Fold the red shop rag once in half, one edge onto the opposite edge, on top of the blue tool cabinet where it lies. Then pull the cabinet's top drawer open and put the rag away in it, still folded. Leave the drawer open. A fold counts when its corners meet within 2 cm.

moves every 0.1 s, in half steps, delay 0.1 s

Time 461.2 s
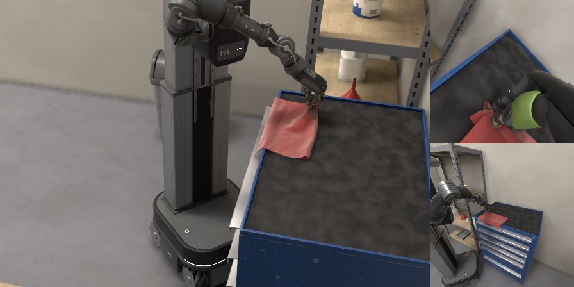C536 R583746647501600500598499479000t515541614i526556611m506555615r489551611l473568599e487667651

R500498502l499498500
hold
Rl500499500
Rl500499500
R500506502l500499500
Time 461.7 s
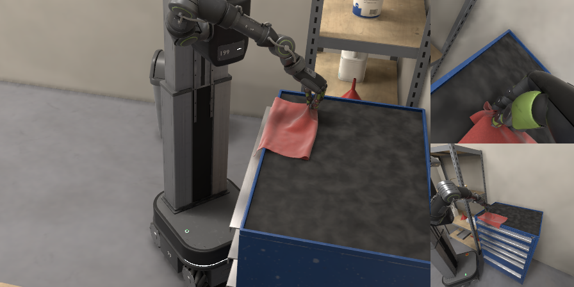C536 R582746647501600500598499479000t515541614i526556611m506555615r489551611l473563599e487667651

R500514502
R500520502
R500520502
R498520502e508502499
R498518502e508502499
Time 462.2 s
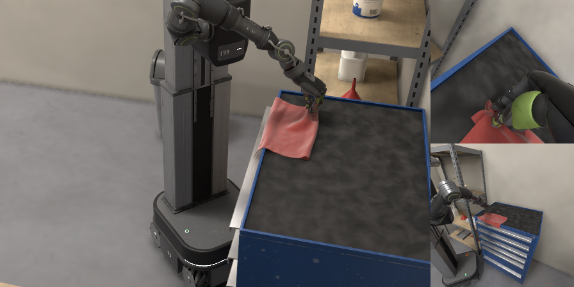C536 R582750647501600500598499479000t515541614i526556611m506555615r489551611l473562599e489667651

R498512502e506502500
R500506502e504500502
Re502500500
hold
hold
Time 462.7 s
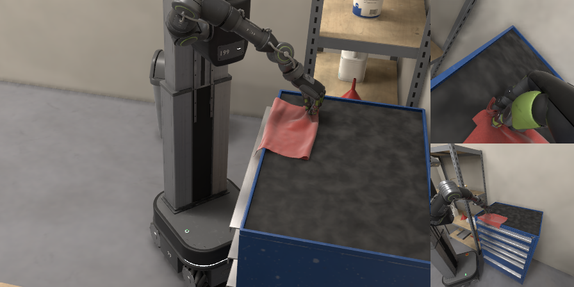C536 R582751647501600500598499479000t515541614i526556611m506555615r489551611l473562599e489667651

R498504502t502515495i498494498m500495498r500501501
R496504502t501505499i499503501m501504500r500509502l499505500
R494504504t501491500i500514503m501516501r500519502l500510500
R492504503t501486500i500519503m500517500r500521501l500513499
R492502503t501482500i499518502m500516500
R494502504t500486500i499510501m500515499
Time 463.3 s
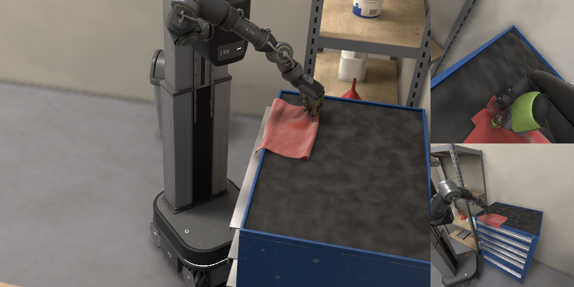C536 R581751647501600500598499479017t516534614i525569614m506566615r489567613l473571599e488666652

R494502504t500490499m500514498r500506499l499505499
R494502504t500493499m500511498
R492502501t500494499m500503500
R492502501m500497501
R492500501t500503500m500501501r500499499l500502500
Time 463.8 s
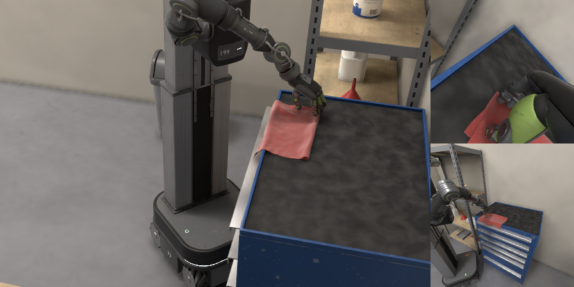C536 R579751648501600500598499479039t517523612i524575614m506581613r489576612l472574599e487665652

R494500504t500509500i500497500m500501501
Rt501514498i500495500m500501500
R498500502m500499500
Rt501509498i500496500m500497500r500499500l500499500
Ri500497500m500497500r500497500l500498500
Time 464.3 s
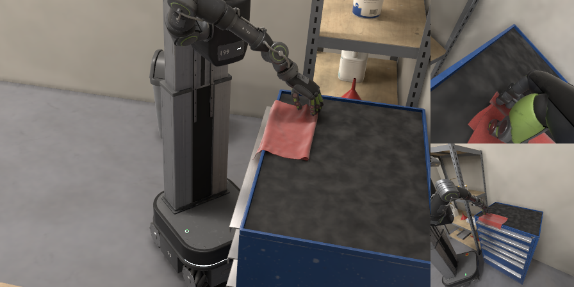C536 R578751648501600500598499479025t517535611i524571614m506580614r489574611l472575599e486665652

Rt499500501i500499500l500498500
Rt499497502r500497500l500498500
Rt499496502m500499500r500498500l500498500
Ri500501500r500498500
Rt500498501m500499500l500498501
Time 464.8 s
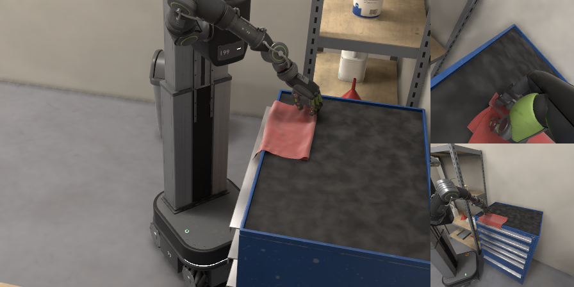C536 R578751648501600500598499479024t517534612i524570614m506578614r489570611l472572599e486665652

Rr500498500
Rm500498500
R500502502l500498500
hold
Rr500499500
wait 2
R498504502t500497500r500501501l500501500
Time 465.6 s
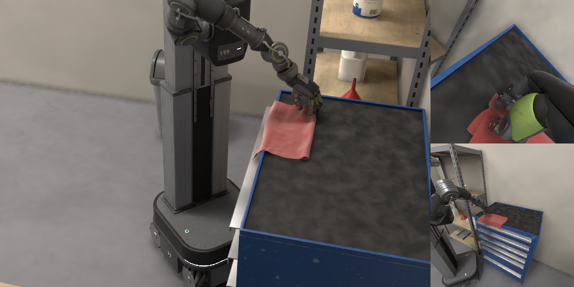C536 R578751648501600500598499479023t517534613i524569614m506576614r489568611l472569599e486665652

R496502502t500493501i501506501m500502501r500506501l500506500
R494502504t500488501i501510500m500504500r500511500l500511499
R492502503t500487501i500510500r500510500l500510499
Rt500488500i500507500m500503500r500508500l500507499
Rt499490500m500503500r500504500
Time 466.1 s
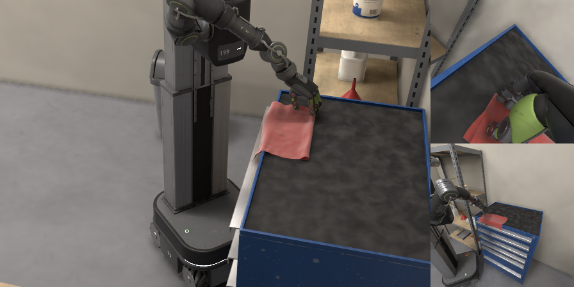C536 R577751648501600500598499479039t517524613i525579614m506579614r489579611l472580598e485664653

R500504500t499491500m500502500
Rm500501500
hold
Rt500498501i500501500r500498500l500499500
Rt501507500i500498500m500499500r500495500l500497501
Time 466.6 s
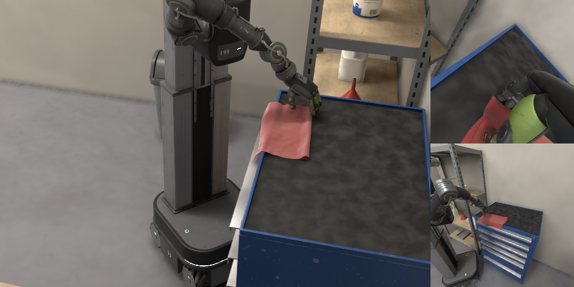C536 R577751648501600500598499479047t516518613i525580614m506581614r489580611l472580598e485665653

Rt501515498i500494500m500497500
R498496500t500503500i500499500m500499500r500499500l500501500
R498482502t501508499i500497500m500497500r500497500l500498500
R492470503498496500500t501507499i500496500m500496500r500497500l500497501
R481472507498490500500t500494501i500503500m500501500r500504500l500504499
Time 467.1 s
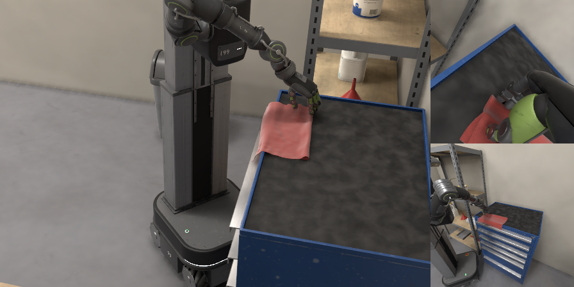C536 R576749649501600500598499479033t517528612i525576614m506578614r489575611l472576599e483665653

R477482506500490500500i500504500l500505499
hold
hold
hold
hold
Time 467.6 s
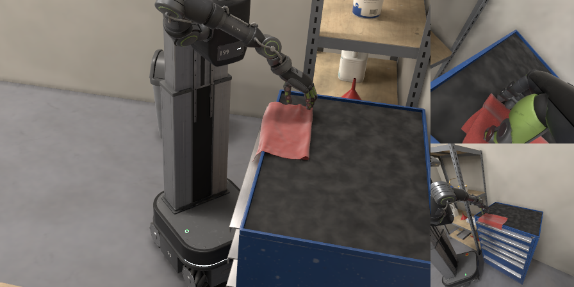C536 R573747649501600500599499484044t516520613i525580614m506580614r489580611l472581598e478666651

R500506502t500505500i500497500m500497500r500497500
R500512502t500505499i500498500m500499500r500495500l500496501
R500518502t501516497i500493500m500497500
R502518502t500502500i500497500m500497500l500499500e508502499
R502518502t501509498i500497500l500498500e508502499
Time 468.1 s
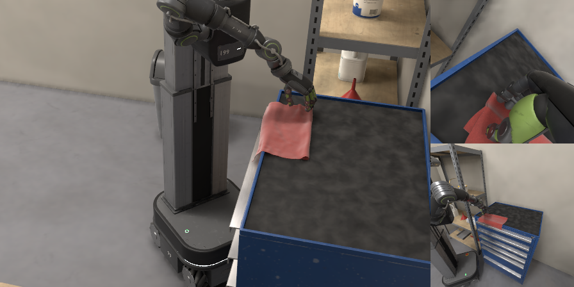C536 R573750649501600500599499484030t517530612i525575614m506577614r489576611l472578598e479666651

R502516502t500495501i500501500e510500501
R510510499500504500500t500505499i500497500m500498500e520494505
R518504497500508500500t499495501i500501500m500499500l501498501e527490510
R526504494500512500500t499495501e535490512
R531504492500512500500t500493502m500502501
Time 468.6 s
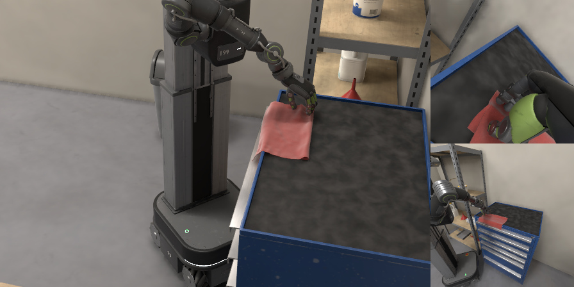C536 R576751649501600500598499479030t516528613i525574614m506574614r489576611l472576599e484665652

R533504492500514500500t500495501l500501500
R533504492500514500500
R531504492498514500500
R529504492498512500500t501501500
R521504493t501502500
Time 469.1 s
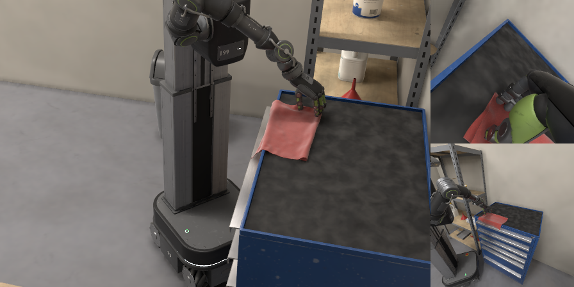C536 R582751647500600499595499469036t515522614i525574614m506574614r489576611l472577599e493663656

Rt501503500m501502500
hold
Rt501504500
hold
Rm500501500
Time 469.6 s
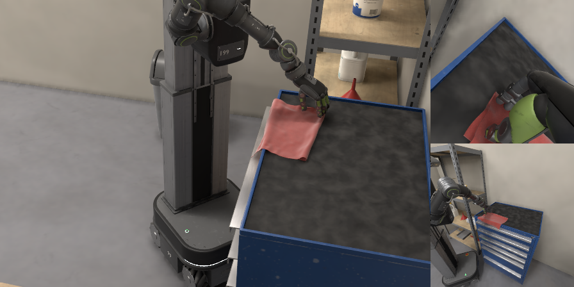C536 R584751646501600499595499468035t516524614i525574614m507576614r489576611l472577599e494663656

Rt501503500
Rt501503499m499500500
Rm499499500
Rt501503499
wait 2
Rt501501500
Rt501500500
R500502500502500502500
R502502500502500504500t500500501m501500500
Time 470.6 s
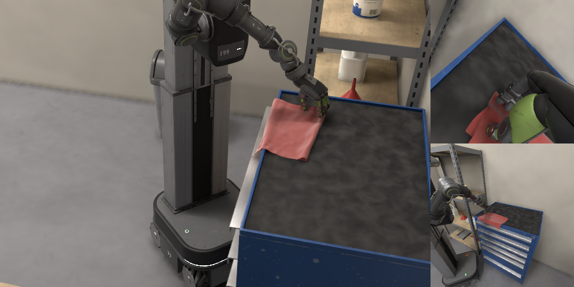C536 R584751646501600499595499468032t517526613i525574614m506575614r489576611l472577599e494663656

R502502500502500504500t500499501
hold
R500502502
Rt500499500
Rm500501500
Rt499496500i500503500m500503500r500502500l500502500
R500502502500500498500t499495500i500504500m499505500r500503500l500503500
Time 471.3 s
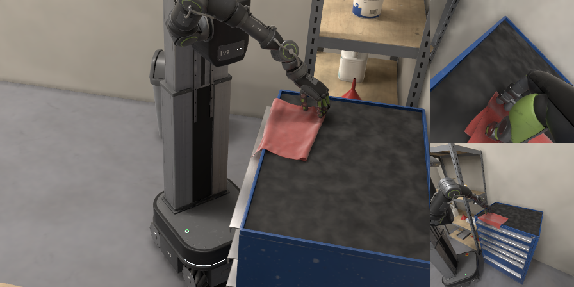C536 R584751646499600500595501468033t517526614i525574614m507575614r489576611l472577599e494664655

R498504502498500494500t499494500i500504500
Rm499504501
R496504504t500495500
R496504504m501500500
R496504502m501499500
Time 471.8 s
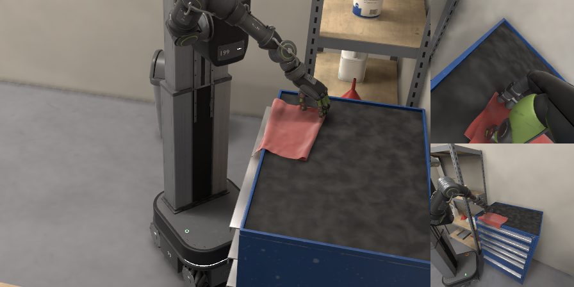C536 R584751646502600500595498468040t516522613i525577614m506580615r489578611l472580598e494663657

hold
Rm500499500
Rt500496501m500499500
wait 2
R500502500502500504500
R500502500503500510500
hold
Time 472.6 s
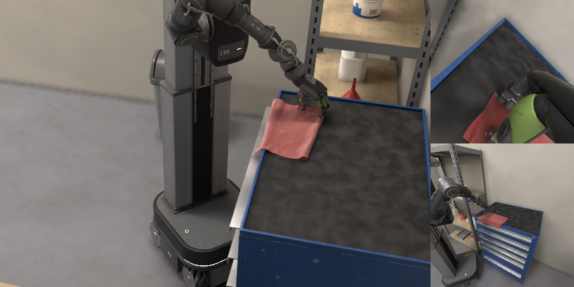C536 R583751646499600501595501468042t516520614i525577614m507578614r489578611l472580598e493664655

Rt500499500
Rt500502500
Rt500503500
Rm499501500
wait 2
R502502500t500505499i500497500m500496500r500496500l500499500
R504502498t501514497i500493500m500497500r500494500l500494501
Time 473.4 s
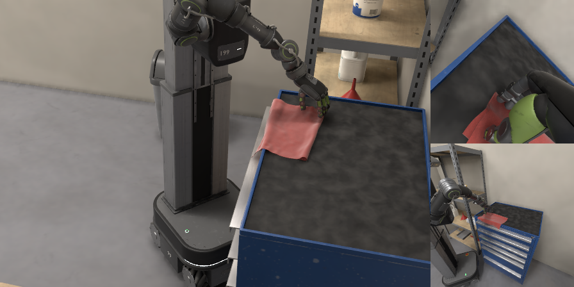C536 R583751646497600501595503468040t516521614i525577614m506578614r489578611l472580598e493665655

R506502498t502527492i499487499m500494499r500494500l500494501
Rt504534485i499482497m500491498r500495500l500494501
R502500500500500502500t503524490r500495500l500495501
Rt501507498i500493498r500494500l500494501
R502498502t499494505i500499500m500498501r500494500l500494500
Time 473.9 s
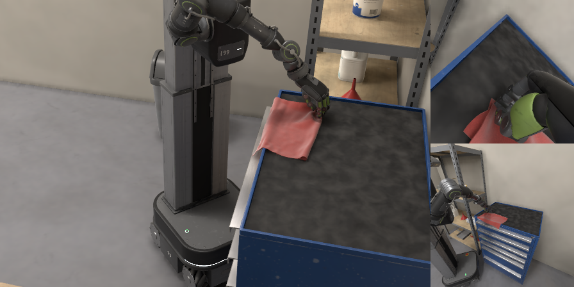C536 R584752646497600501595504468000t518551604i524563613m506568612r489570612l472572599e494665654

Rt499490506i500500501m500500501l500495500
Rt499490505i500502500r500496500l500496500
Rt499493504i500501500m500499501r500496500l500497500
Rt499495503l500497500
Rt499496502r500497500l500497500
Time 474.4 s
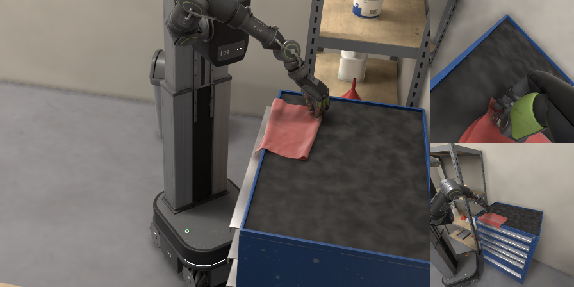C536 R584751646497600501595504468007t517541611i524561612m506567613r489563612l472565599e494665654

Rt500498501m500499500r500497500l500497500
Rm500498500r500497500l500497500
Rm500499500
hold
hold
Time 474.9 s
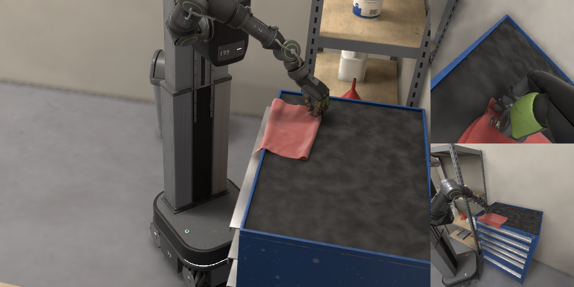C536 R584751646497600501595504468009t517538612i524560612m506565614r489559612l472561599e494665654

Rt500502500i501502500m500499500
Rt500506499i500499500m500498500
Rt501510497i500497500m500497500r500499500l500499500
Rt501509497m500497500
Rt501507497i500498499m500497499r500498500l500498500
hold
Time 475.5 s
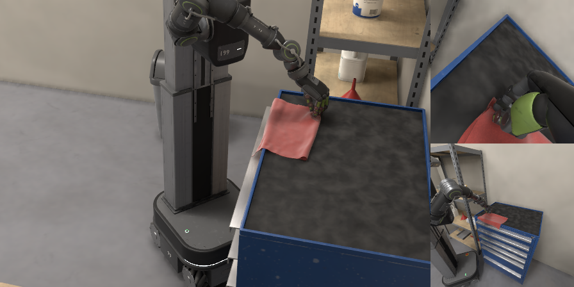C536 R584751646497600501595504468000t517545611i524559612m506562614r489558612l472560599e494665654

hold
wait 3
R500492502
R500486502
R500482502
R500482502
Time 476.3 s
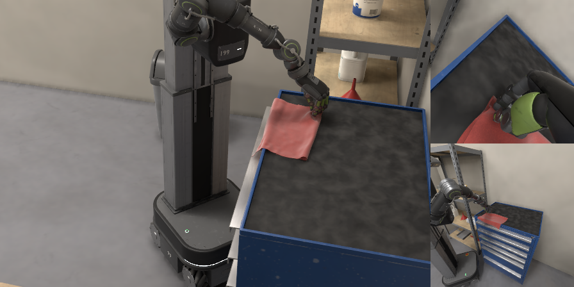C536 R584750646496600501595504468000t517546610i524559612m506561613r489557612l472559599e493665654

R502480500
R502482500
R500488502
hold
hold
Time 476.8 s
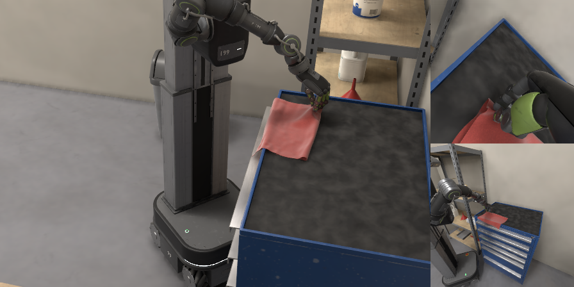C536 R584746646497600501595504468000t517546610i524559612m506561613r489557612l472559599e491665654

hold
hold
Ri500498500
Rt500502500
Rt500503500r500499500
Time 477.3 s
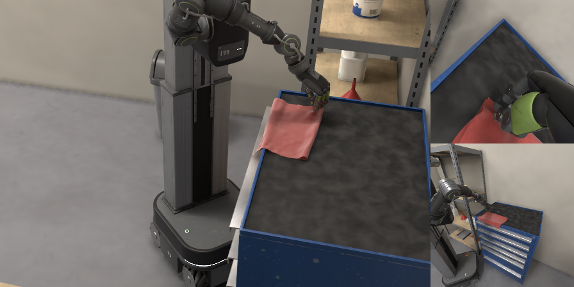C536 R584746646497600501595504468000t517547610i525559612m506561613r489557612l472559599e491665654

Rt499498503i500499500m500498501r500497500l500498500
Rt499493503i500505501m500503501r500506500l501507500
Rt500484502i500511502m500508501r500511500l499512500
Rt500481501i500516502m500514501r500518500l500516500
Rr500515500l500512500
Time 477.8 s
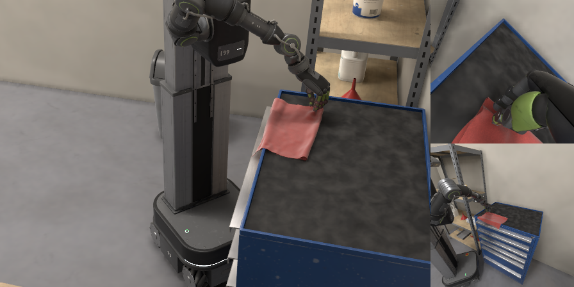C536 R584746646496600501595504468010t516539613i525564613m506565614r489563612l472564599e491665654

Rl501508499
Ri500504500l500505499
hold
hold
hold
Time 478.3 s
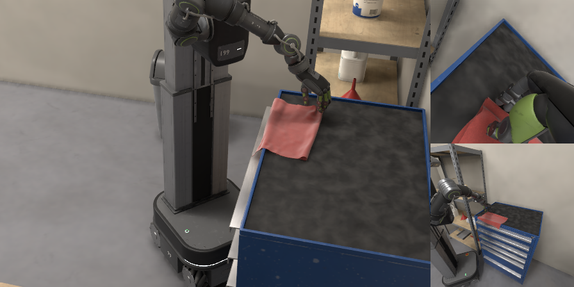C536 R584746646497600501595504468030t516526613i524571614m506574615r489575612l472573599e491665654

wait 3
R502498500500500502500
R504496500502500506500
R504494500505500512500
R506492500507500519500
R506492498508500523500
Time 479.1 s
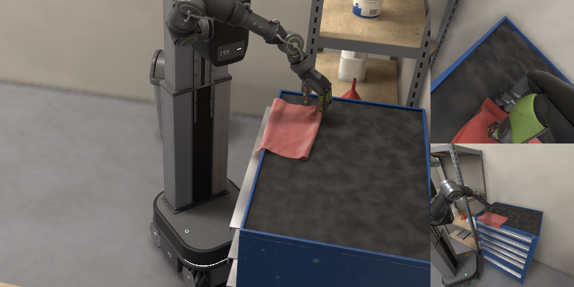C536 R584746646489599504594511468030t516526613i524571614m506574615r489575612l472573599e493667652

R506494500506500523500
R504498500507500521500
R502506504505500514500
R500514502
R500520502
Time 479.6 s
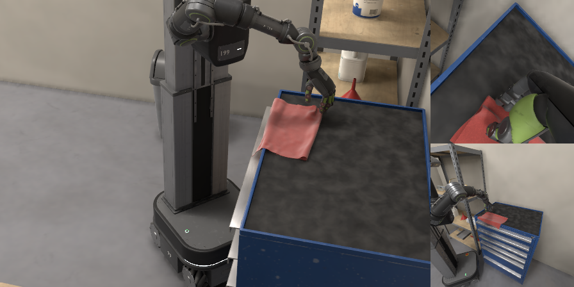C536 R585746646475596509591526469030t516526613i524571614m506574615r489575612l472573599e499670651

R498522502
R494520504
R492514505
R488506505
R483504507e486498495
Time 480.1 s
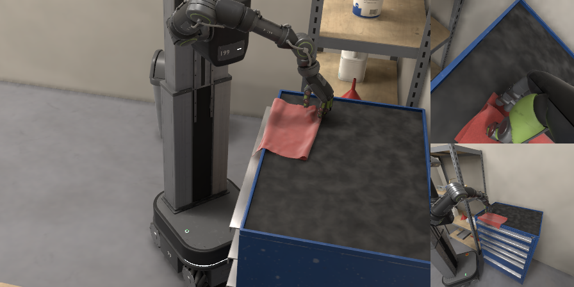C536 R584750646476597508592526469030t516526613i524571614m506574614r489575612l472573599e498670651

R481502507e484498495
R481502509
R481502509
R481502509
hold
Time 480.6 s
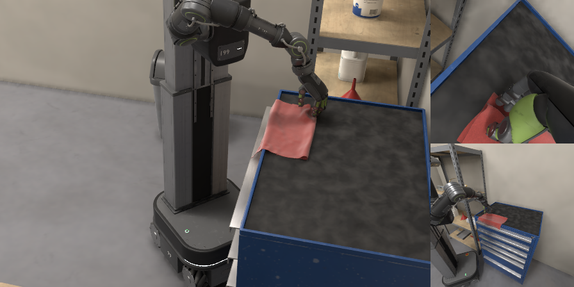C536 R579750648476597508592525469030t516526613i524571614m506573614r489575612l472573599e495669650

Rm501502500
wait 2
R498504502496500494500
R496504502495500486500
R494504502492500477500
R496506502492500475500m500503501
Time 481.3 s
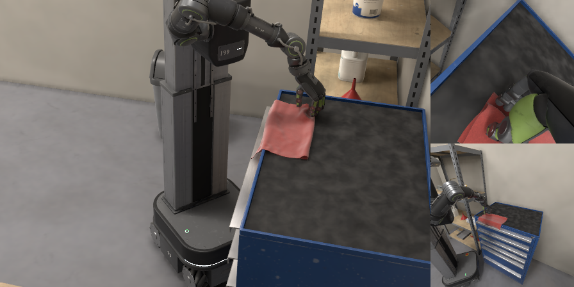C536 R579750648482598506593519468030t516526613i524571614m507573614r489575612l472573599e492667652

R496506504492500477500
R498504504495500484500m499503501
R500504504497500490500
hold
R500502502500500500500
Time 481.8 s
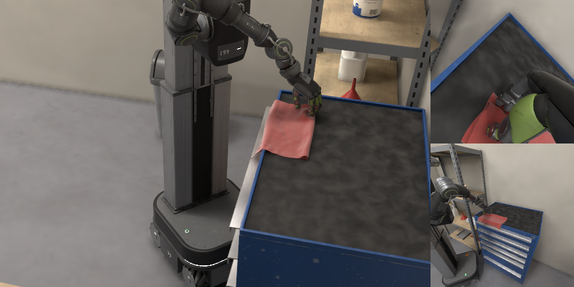C536 R578751648497600501595503468030t516526613i524571614m506574614r489575612l472573599e490662656

R500502500
hold
hold
R504502500t500505500i501494499m500496500r500494500l500494500
R506502498
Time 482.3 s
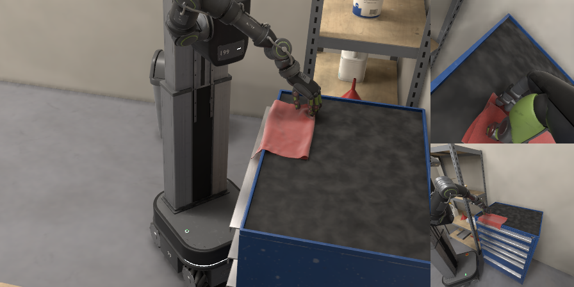C536 R578751648497600501595503468029t516527613i524570614m506574614r489574612l472572599e490662656

R508502499i500494499m500496500r500494500l500494500
R508502499500500500500t500505500i500494499m500496500r500493500l500494500
R508502499500500498500t500504500i500494499m500496500r500493500l499495500
R508502499t500505500m500496501r500493500l499495500
R508502499498500496500t500505500i500496499m500497501r500493499l500496500e506502500
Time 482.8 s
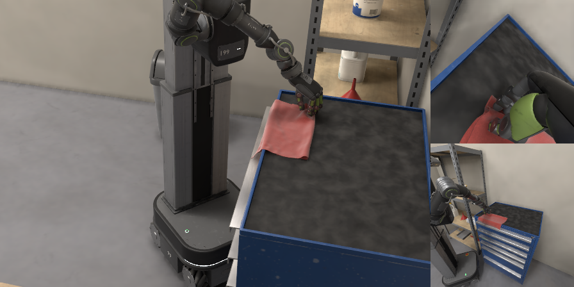C536 R580751647498600501595502468012t516534613i525557611m506566614r489564612l472560599e491663656

R508502499t500505500i500497499m500497501r500493499l500495499
R506502500498500496500t500506500i500497499m500496500r500494500l500495499
R506504498498500496500t501506500i500497499m500496500r500495500l500496499
R506504498t501507499m500495500r500495500
Rt501507499i500497499m500496500r500494499
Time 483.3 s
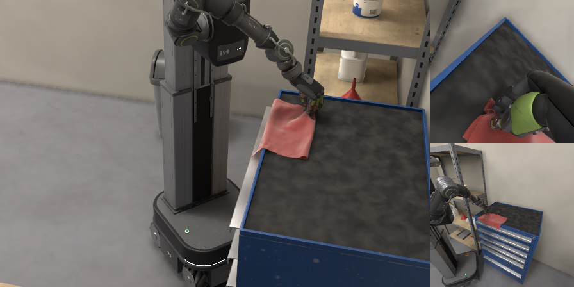C536 R581751647501600500595499468002t516539614i525554610m506560614r489555611l473551597e492662657

R504504500500500498500t501507499m500495500
Rt501505499m500495500
Rt501501499m500495500
Rm500494499
R500504500t501506498i499498499m500499499
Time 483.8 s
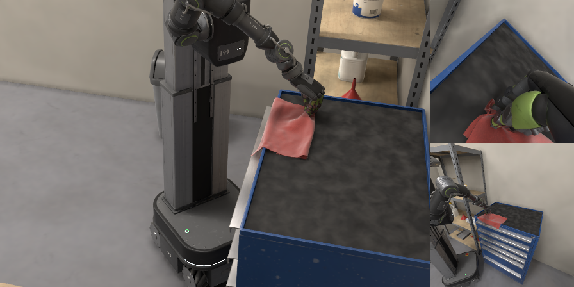C536 R582751647502600499595498468000t516539614i525554610m506554615r489551611l473550597e492662657

Rt501511497i499497499m500499499
Rt502516495i499495498m500499498
R502498500t502516496
R504492498m500497499
R506482498
R508478499t502515495
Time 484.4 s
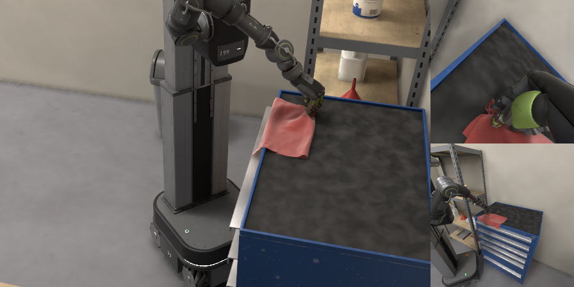C536 R582751647502600500595498468000t515542614i526554611m507556615r489551611l473551597e492662656

R508476501i498493497m500495498
R508476501
R506482500
R504490500
hold
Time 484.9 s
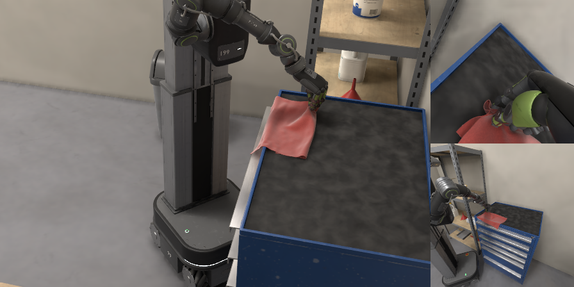C536 R584746646502600500595498468000t515542613i527554610m507556615r489551611l473551597e490663655

hold
R500498502
hold
R500500502
R500506502
R500514502
R500518502
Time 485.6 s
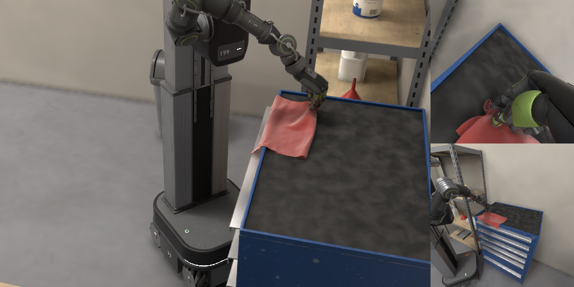C536 R583747646502600500595498468000t515542613i527554610m507556615r489551611l473551598e490663656

R502520502
R502518502
R500518500
hold
R500504502
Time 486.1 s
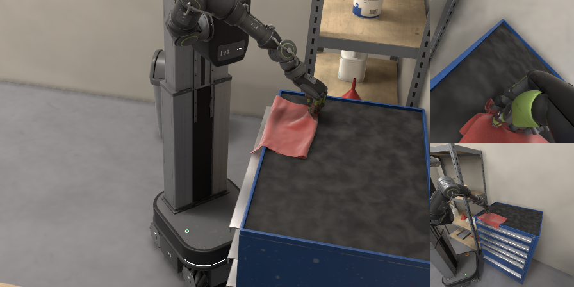C536 R584751646502600500595498468000t515542613i527554610m507556615r489551611l473551598e494663657

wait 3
Rt502514496i497494498m499496498l499502501
Rt502508498i498499500m499500499r500505501l499506501
Rt501498500i499506502m499507500r500511501l499509502
Rt501492500i500511503m500509500r500513501l500511502
Ri499512503m500509500r500509500l499511501
